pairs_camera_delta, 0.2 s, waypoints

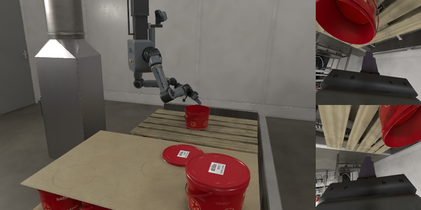R 388 -19 2245, 67 62 41, -29 -28 91, 0. L 295 -110 2537, 68 62 40, -29 -27 92, 0. Base. Camera 1412, 0 -96 -29

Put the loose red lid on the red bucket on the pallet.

R: position x=+0 y=+0 z=+0 grip=+1 | L: position x=+0 y=+0 z=+0 | base forward=-1 left=-3 turn_left=-0.3
